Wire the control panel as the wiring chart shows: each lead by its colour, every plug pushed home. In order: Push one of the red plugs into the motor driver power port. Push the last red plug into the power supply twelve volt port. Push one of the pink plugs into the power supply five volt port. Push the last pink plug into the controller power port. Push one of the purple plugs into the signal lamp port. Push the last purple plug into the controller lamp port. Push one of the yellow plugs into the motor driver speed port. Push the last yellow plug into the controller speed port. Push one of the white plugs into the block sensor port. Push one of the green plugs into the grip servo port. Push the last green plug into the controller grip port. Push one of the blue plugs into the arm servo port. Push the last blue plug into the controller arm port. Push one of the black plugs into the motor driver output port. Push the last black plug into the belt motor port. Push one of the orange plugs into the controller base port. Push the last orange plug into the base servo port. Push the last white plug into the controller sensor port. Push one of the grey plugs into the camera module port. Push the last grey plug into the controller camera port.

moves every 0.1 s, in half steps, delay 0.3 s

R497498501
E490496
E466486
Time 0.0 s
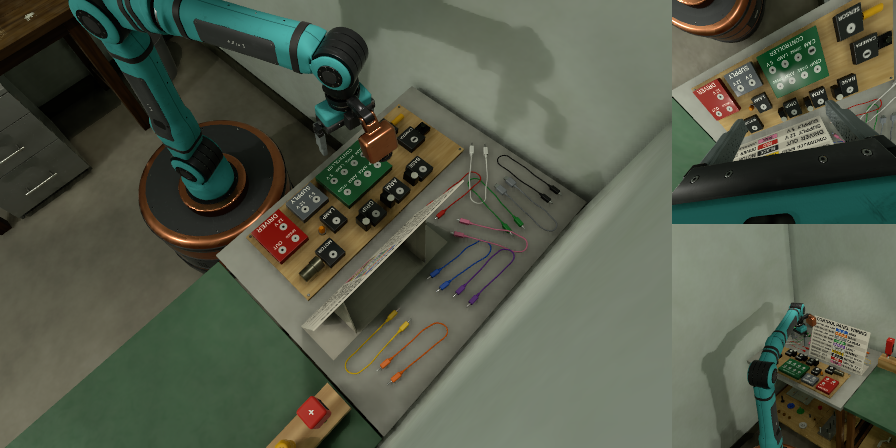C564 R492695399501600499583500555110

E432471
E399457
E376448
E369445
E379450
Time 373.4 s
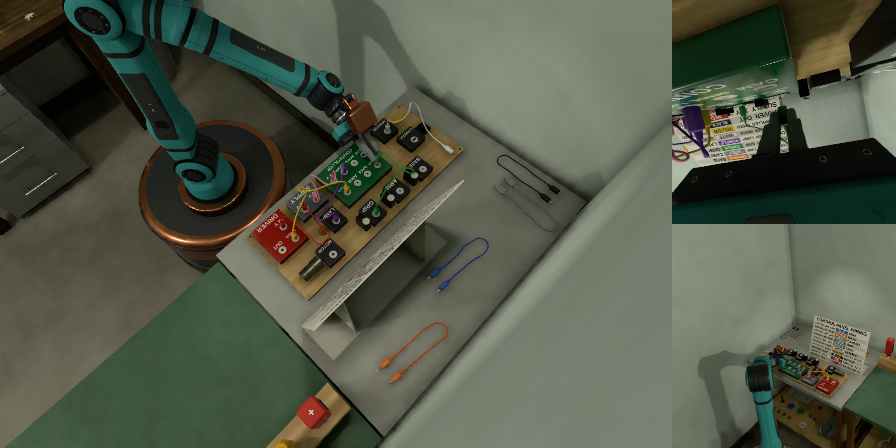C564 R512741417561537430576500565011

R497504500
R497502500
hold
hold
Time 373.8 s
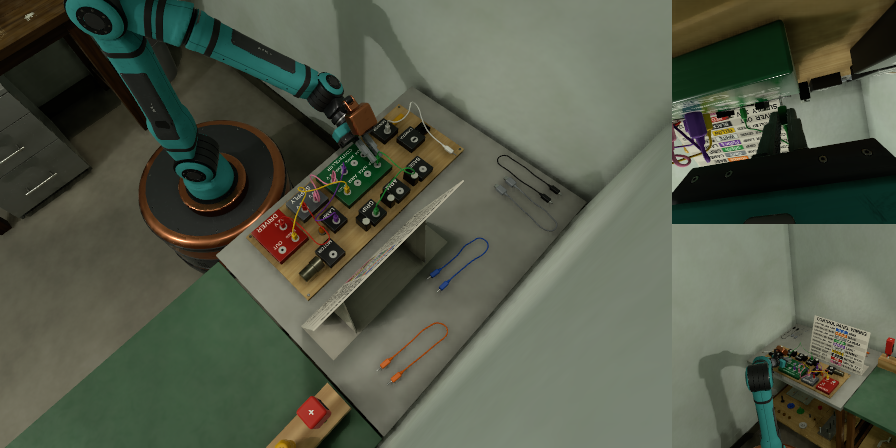C564 R512742417561537430576500565011

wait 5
R497500500
R497502500
R497504500
R497504500
R498504499
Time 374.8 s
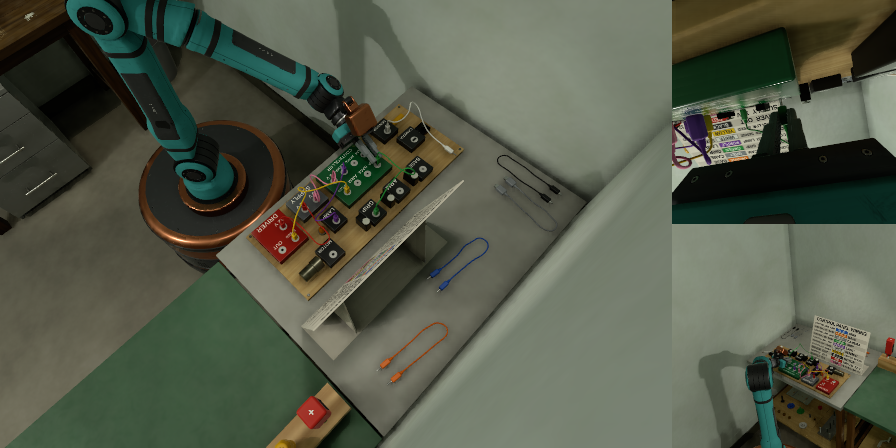C564 R512743416561537430576500565011

R499504502
R499504502
R497506500
R497506500
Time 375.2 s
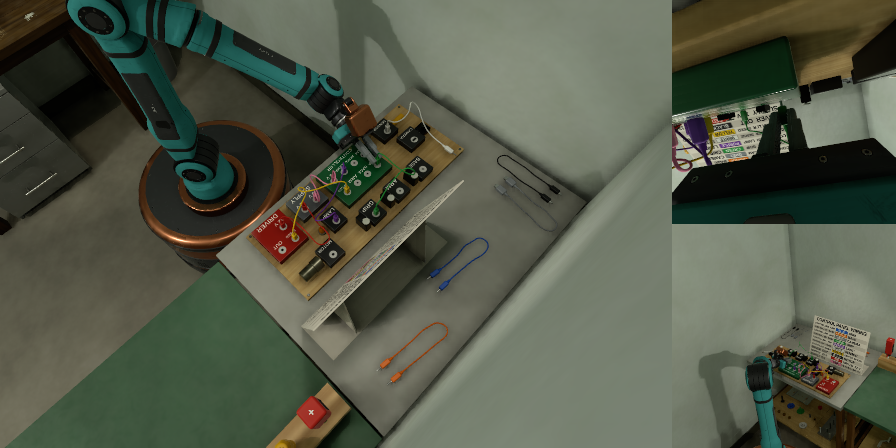C564 R511744416561537430576500565011

R498508499
R498508499
R498510499
R498510499
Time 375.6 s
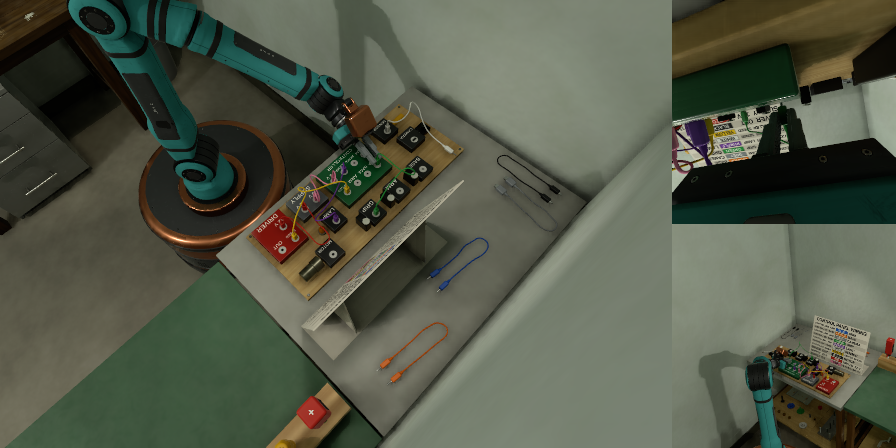C564 R511744417561536430576499565011

hold
R499506502
hold
hold
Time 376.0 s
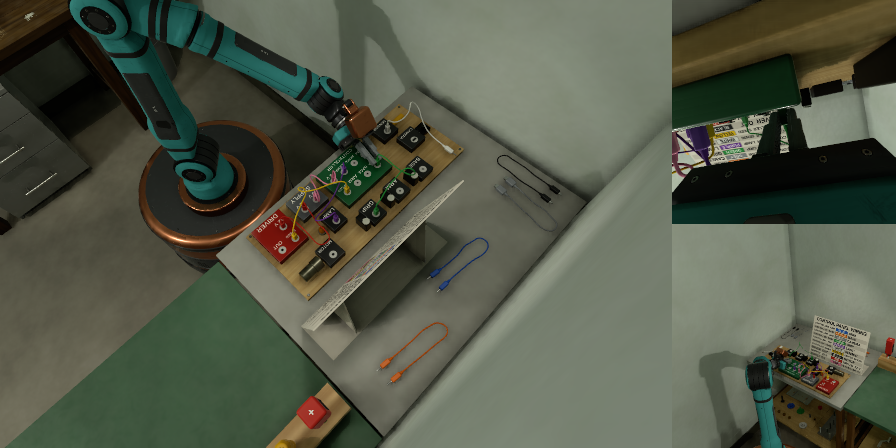C564 R511745417561536430576500565011

R498506499
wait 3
R500504500
R500502500
R500500500
R500498500
hold
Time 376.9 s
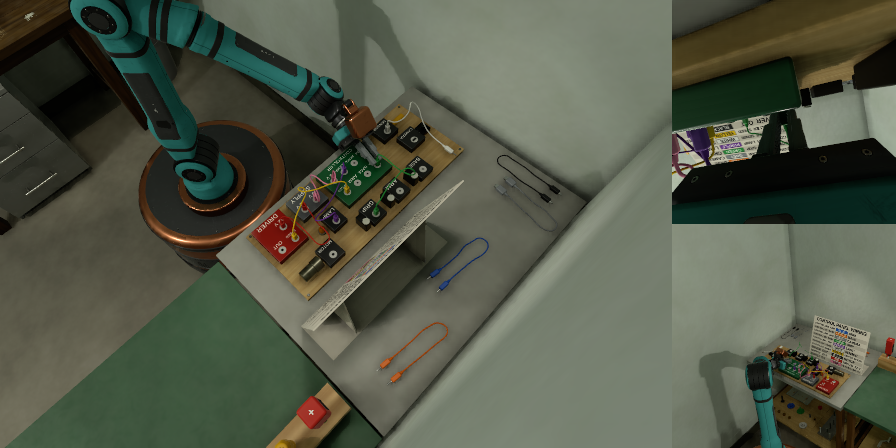C564 R511746417561536429576500565011

hold
hold
hold
hold
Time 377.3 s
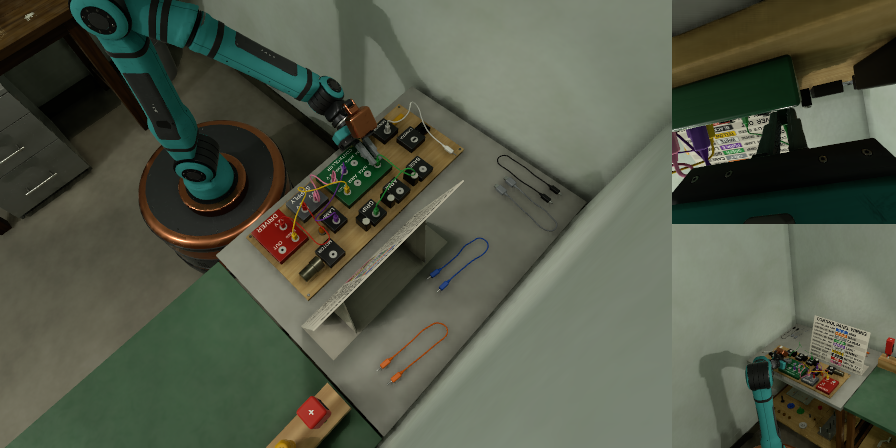C564 R512746417561537430576500565011

hold
hold
R497496500
hold
R497494500
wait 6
R499496502
R497496500498500499515
R497498500498500499510
hold
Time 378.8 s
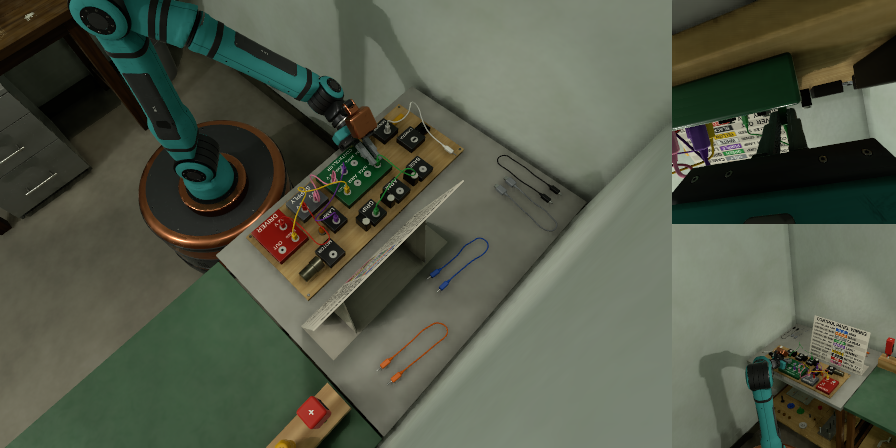C564 R512746416561538430576500565011

R499498502
hold
hold
hold
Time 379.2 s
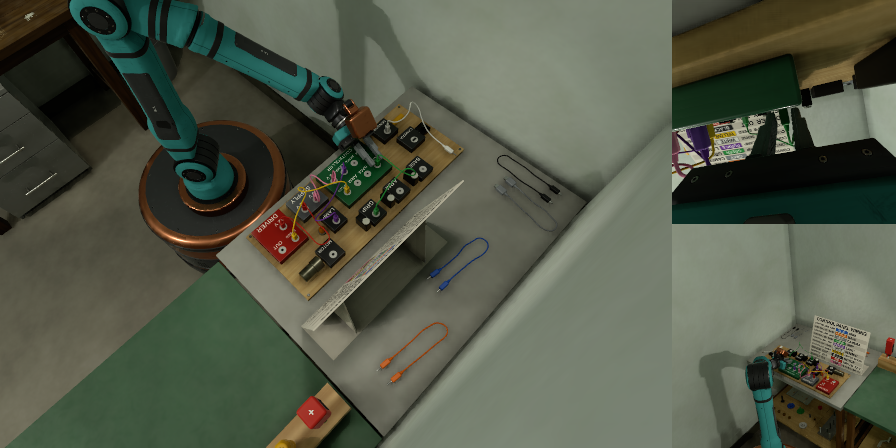C564 R511746416561537430576500565021

R496494502
R493488505
R489480509
R487474512
R485468514
R484466515
